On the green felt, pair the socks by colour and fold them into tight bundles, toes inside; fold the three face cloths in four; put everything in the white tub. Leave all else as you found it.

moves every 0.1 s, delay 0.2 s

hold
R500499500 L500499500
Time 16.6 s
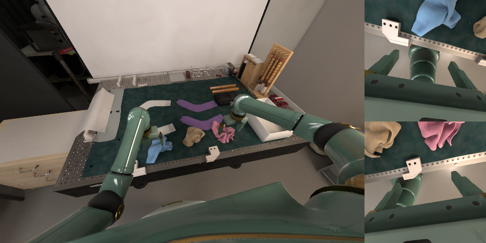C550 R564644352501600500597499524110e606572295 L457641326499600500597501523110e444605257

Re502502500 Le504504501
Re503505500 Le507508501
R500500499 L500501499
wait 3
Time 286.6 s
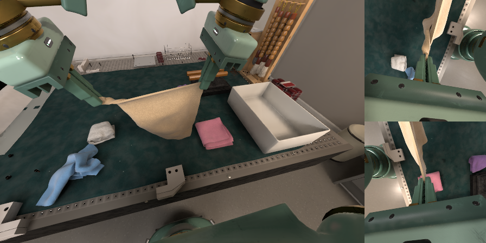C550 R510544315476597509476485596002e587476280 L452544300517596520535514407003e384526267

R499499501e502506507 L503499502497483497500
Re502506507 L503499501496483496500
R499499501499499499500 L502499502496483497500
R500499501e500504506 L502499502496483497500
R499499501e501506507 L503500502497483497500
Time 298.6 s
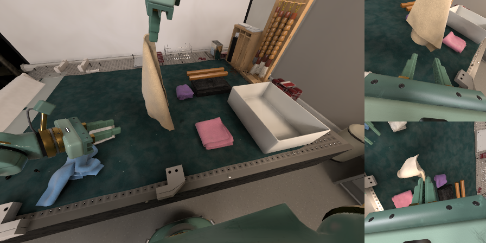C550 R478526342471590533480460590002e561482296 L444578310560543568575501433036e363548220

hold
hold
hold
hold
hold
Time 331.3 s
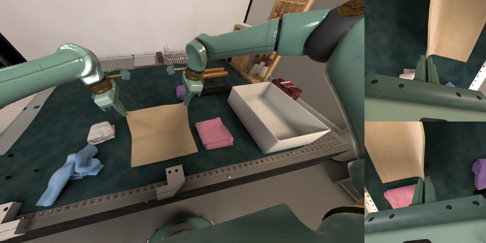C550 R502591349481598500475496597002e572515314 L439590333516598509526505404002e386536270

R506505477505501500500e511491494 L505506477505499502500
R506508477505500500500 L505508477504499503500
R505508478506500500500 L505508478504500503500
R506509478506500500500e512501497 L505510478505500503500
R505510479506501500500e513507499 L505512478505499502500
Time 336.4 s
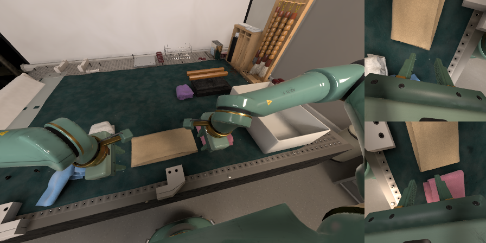C550 R516600308482596522476474594041e596536309 L447600290505596528526526407042e375539257

R493497501498495496500 L496492498499496500500
R485494502496489493504 L491485496498492499500
R480491503495486492500 L488482496497490498500
R480492501495486492497 L489483496496490498500
R481493501495486493500 L490483496497490499500
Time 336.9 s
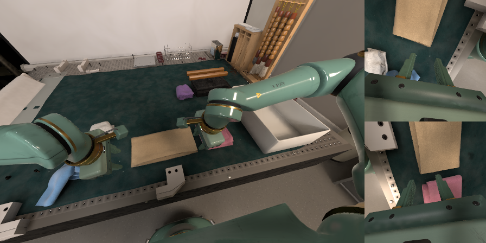C550 R511598309487598515463481591045e589533313 L444595289504596526535523409042e373535254

R480494501495486493500 L489483496497490499500
R479495501495486494500 L489484496497490499500
R479496501496486495500 L488485497497489499500
R479497501497485497500 L487486496497489499500
R479498501497485497500 L487487496497489499500
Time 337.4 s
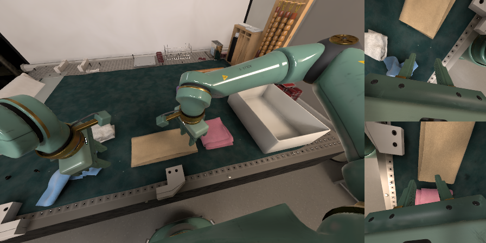C550 R501596310496600504439494579042e573528317 L438587287502598521551517416042e370529248

R478498500498485498504 L487488496497489499500
R478499500499486499500 L488490496497488499500
R477500501500485500497 L489490496497488499500
R476500502500484500500 L488490496498488499500
R475501501500484500500 L487491496498487499500
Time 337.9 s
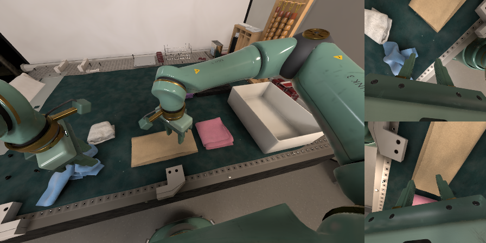C550 R489595310499600501420499560046e559527319 L431581285500599516568512428042e368525242

R473502500500483501500 L485492496498486499500
R473504499500482501500 L486491496498486499500
R473504498500482500500 L487491497497486499500
R473505499501483500500 L487491497497486500500
R473506500501483501500 L487492497498486500500
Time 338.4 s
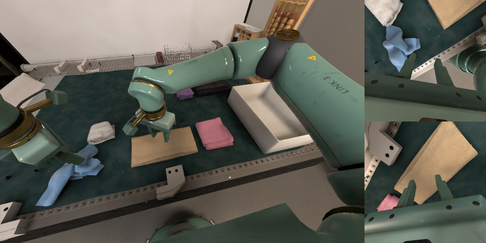C550 R475597310500600500405500532043e545527318 L424576283499599512584508447042e366523235

R474507500500483501500 L487492497498486500500
R474507499500484501500 L486493497498486499500
R476508499501485500500 L486494497498486499500
R477508499501486500500 L487495497498486499500
R479508499500487501500 L488496498498486500500
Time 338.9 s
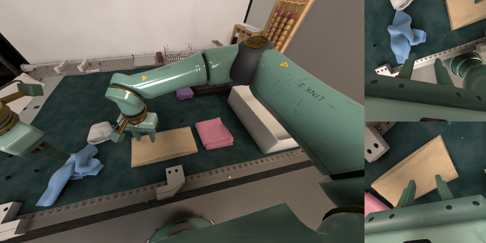C550 R462601310499600500400499503043e531529314 L417573282498600508595505469042e365522229

R482508499500489501500 L489497498498487500500
R484510499501490500500 L489498498498487499500
R485513498501491498500 L488500498498487499500
R486516497501492497500 L488500499498487499500
R488517497501493496500 L489500499498488499500
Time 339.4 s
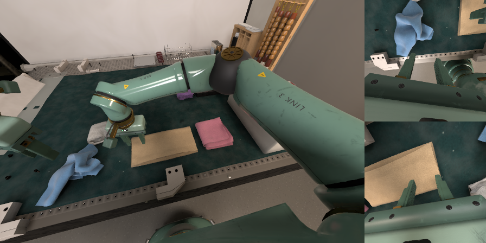C550 R452606310501600500402501482043e521533310 L411572281498600504600503493042e364523225

R491517499501495496500 L491499499498489499500
R495517499501496497500 L493499499498491500500
R498515500501498498500 L495499500499494500500
R500513501 L497500500500496500500
R500511500501500499500 L497500499500497500500
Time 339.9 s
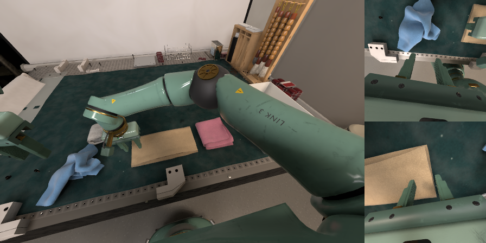C550 R448615309507600501404507474043e512539305 L407572281499600500599501511042e364524223

R500510500501500499500 L498499499500497500500
R500509499 L498499499
R500508500
hold
R500502500
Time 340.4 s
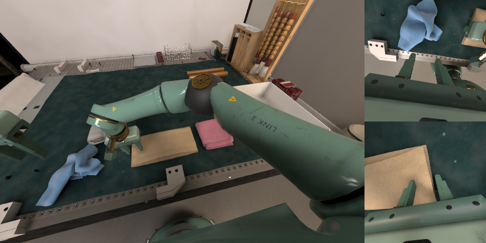C550 R448620310508600502404509474044e510542303 L405572281499600500599501515042e363524222

hold
hold
R502502500500500500491
R503502500500500500482
R504502500
R503502500499500501490
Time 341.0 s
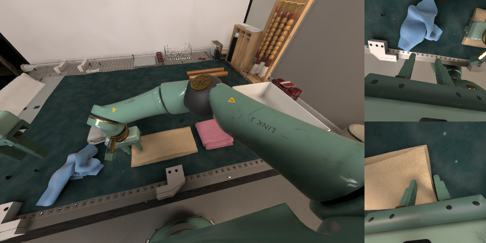C550 R448620310509600503404510474026e510542304 L405572281499600500599501515042e363524222

R504502500
R503503500500500502491
R504503500500500501500
R504503501499500501494
R504503501499500500494
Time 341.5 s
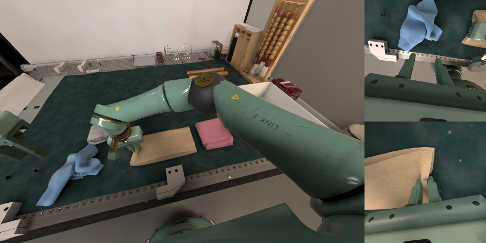C550 R450620310508600503404509474012e513541305 L405572281499600500599501515042e363524222

R505503501500500500494
R505503501500500500500
hold
hold
R502503500
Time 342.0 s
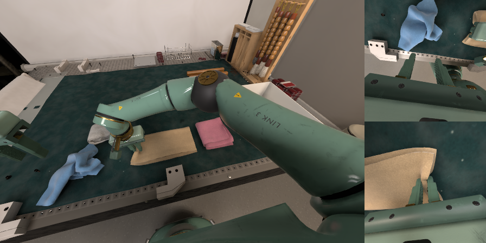C550 R451620311507600502404508474011e514541306 L405572281499600500599501515042e363524222

R503502500
R504494501
R506486502500500499500
R507480502
R507479501
R508481500
R509483501500500501500
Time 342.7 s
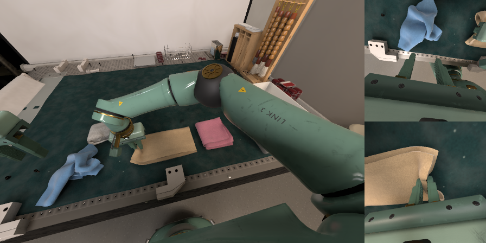C550 R453614311508600502404509474011e517536308 L405572281499600500599501515042e363524222

R512484502499500503500
R514484503499501504500
R516486503498500504500
R517487504498500504500
R518489505498500505500
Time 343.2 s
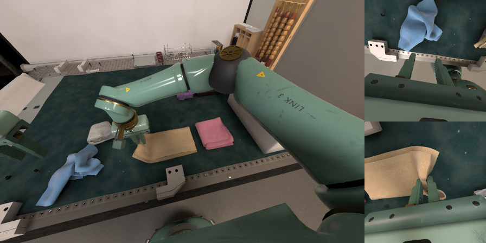C550 R459606312504600502403504474011e527530313 L405572281499600500599501515042e363524222

R520489505499500505500
R522491506499500505500
R523491506498500506500
R524494505498500507500
R525496505498500507500
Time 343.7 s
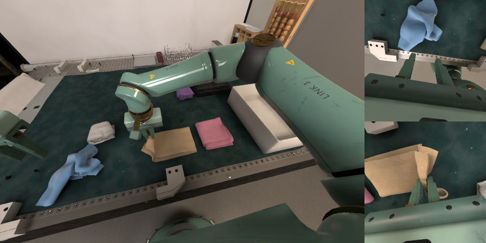C550 R469600315495600499404495474011e543528317 L405572281499600500599501515042e363524222

R524499505498500506500
R524502505498500506500
R524505505498500506500
R524507506498500507500
R522508506498500507500
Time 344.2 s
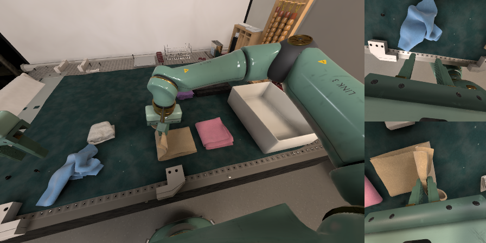C550 R482600318482598496405482474011e563531319 L405572281499600500599501515042e363524222

R521509505498500506500
R518510505498500506500
R517511504498500505500
R515512504499500505500
R514514503499500505500
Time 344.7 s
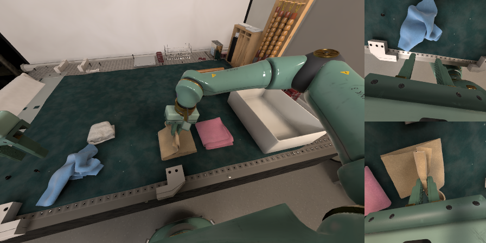C550 R492604321471595492408470475011e579537316 L405572281499600500599501515042e363524222

R513514502499500505500
R512513502499500504500
R511511502499500504500
R509510503499500503500
R508510502499500503500
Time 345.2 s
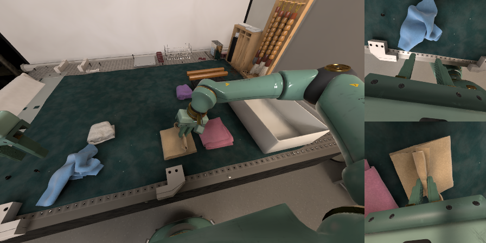C550 R499612323463593490411462475011e588543313 L405572281499600500599501515042e363524222

R506509502
R504506501500501501500
hold
hold
hold
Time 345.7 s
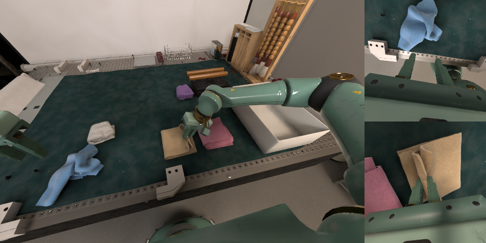C550 R502616324460591490412459476011e591546311 L405572281499600500599501515042e363524222

R503500500500500500515
R506500501
R507500501
R507499501500500500512
R507498501
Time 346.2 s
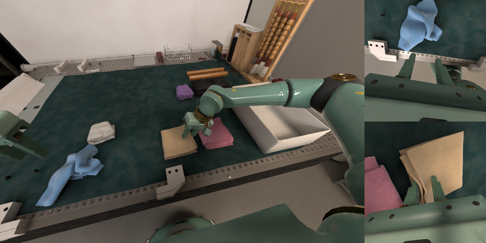C550 R504616324460591490412459477026e592546311 L405572281499600500599501515042e363524222

R508498502500499500506
R508497502
R508496502500500500500
R509494501
R511491502500500499500
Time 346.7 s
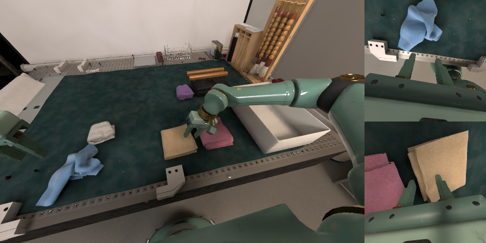C550 R508615325460591490412458476044e595545309 L405572281499600500599501515042e363524222

R511487502501500497500
R509485502501500496505e504484499
R506484501501500496500
R502484501501501495496
R500484500501501493500
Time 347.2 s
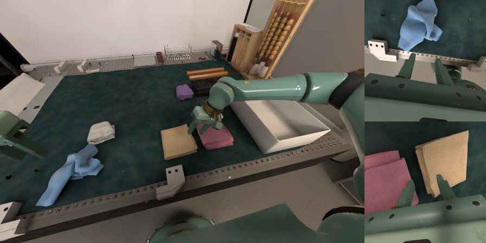C550 R512609327464593491410463476049e598540308 L405572281499600500599501515042e363524222

R498484499501502492500
R495483498502502490500
R493483497502502490500
R495489498
R498496499500501498503
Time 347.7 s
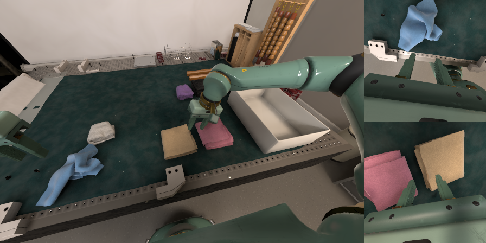C550 R511600326478597495405477478045e591532312 L405572281499600500599501515042e363524222

R501499500
R501499500500500500496
hold
hold
hold
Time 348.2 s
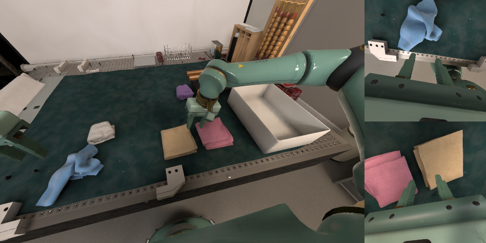C550 R510599326480598495405479478044e590531312 L405572281499600500599501515042e363524222

B500503500
B500510500
B500521500
B499532500
B499541500
B499548499
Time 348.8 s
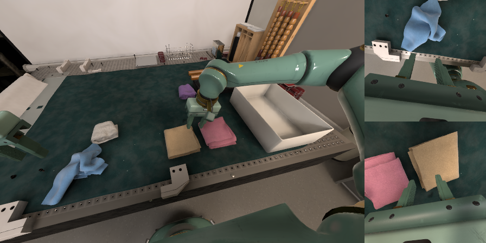C550 R510599326479598495405479479044e589531312 L405572281499600500599501515042e363524222

B500553499
L499500500 B499555499
B499555500
B499553500
B499548500
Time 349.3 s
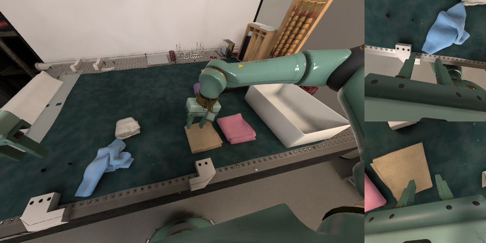C550 R511599326480598495405479478044e590531312 L405572281499600500599501515042e363524222

R500500500 B499540500
B500531500
B500520500
hold
hold
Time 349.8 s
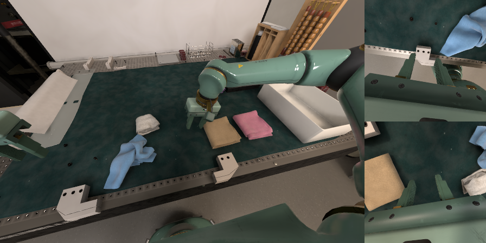C550 R511599326480598495405479478044e590531312 L405572281499600500599501515042e364524222

hold
R490497499500505497500 L508507498500497500500
R478494499500509494503 L513514496500493500500
R472493499500512493500 L517517495500491500500
R473494499500512493500 L517516496500491500500
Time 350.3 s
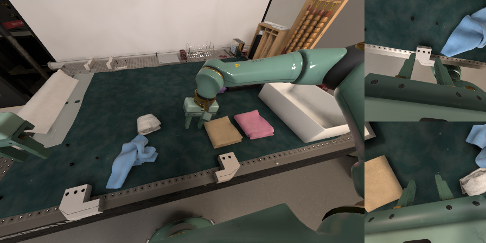C550 R506598326483599496403483485045e584530314 L408575281499600500598501520042e363524224

R474495499500512494496 L516517496500492500500
R474495500501512494500 L515518496500492500500
R474496500501512495500 L514518496500492500500
R474498500501513496500 L514517496501492500500
R475499500501513497500 L514516496501492499500
